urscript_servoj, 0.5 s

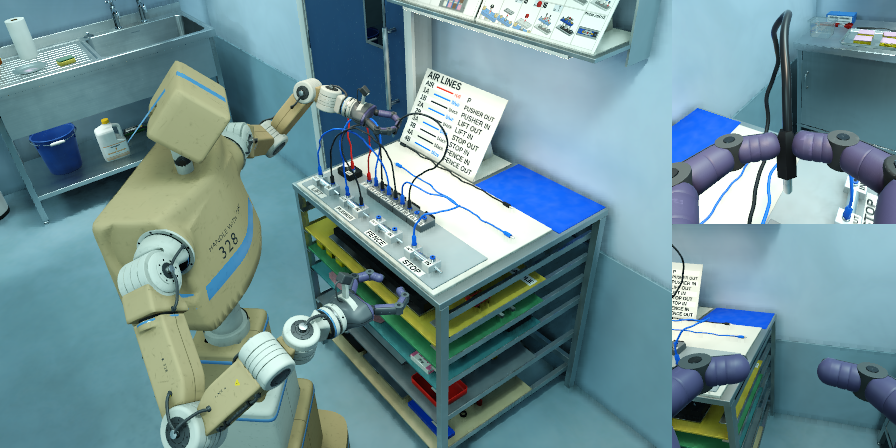R joints 29 46 -1 118 -53 -1 161, 486 -204 372, 64 76 -9, 77 -64 0, 40, tips 0 -29 130, 0 28 130. L joints 0 58 46 111 -67 3 163, 456 464 366, 90 -36 -25, -38 -93 0, 5, tips 0 13 130, 0 -9 131. Torso joints 585. Base. Camera 584 -1085 1157, -18 79 -58, 98 14 -10
servoj([0.5003, 0.7949, -0.0184, 2.0648, -0.9243, -0.0104, 2.8083]) # right
rq_move(174) # right
set_thumb([0.000, -0.029, 0.130]) # right
set_index([0.000, 0.028, 0.130]) # right
servoj([-0.0032, 1.0201, 0.7982, 1.9376, -1.1715, 0.0494, 2.8446]) # left
rq_move(244) # left
set_thumb([0.000, 0.013, 0.130]) # left
set_index([0.000, -0.009, 0.131]) # left
set_torso([0.585])
set_base([0.000, 0.000, 0.0000])

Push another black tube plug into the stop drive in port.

servoj([0.4988, 0.7954, -0.0173, 2.0650, -0.9239, -0.0098, 2.8079]) # right
rq_move(173) # right
rq_move(255) # left
set_thumb([0.000, 0.001, 0.122]) # left
set_index([0.000, 0.010, 0.118]) # left
set_base([0.091, -0.123, 0.1275])
